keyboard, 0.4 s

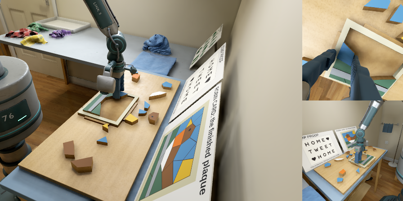R -113 508 738, 0 100 0, -18 -1 -98, 46. Camera 554, 5 58 81, 100 -9 0

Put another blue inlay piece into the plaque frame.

> r1 w1 z10
